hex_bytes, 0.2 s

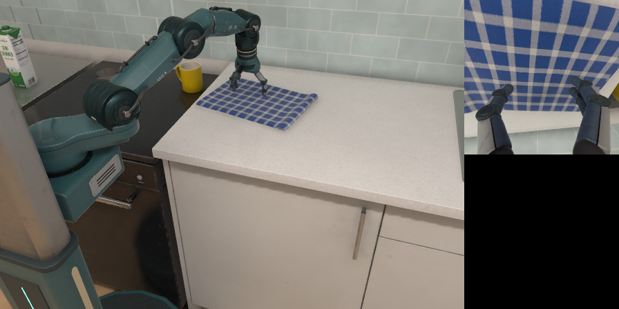R 29 592 1179, 3 98 18, -91 -4 40, 83, tips 0 -50 123, 10 48 123, -10 48 123. Camera 699, -2 58 81, 100 4 0

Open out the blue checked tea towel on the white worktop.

83E8867E18268159D25CF80082580680079A8078007A0807
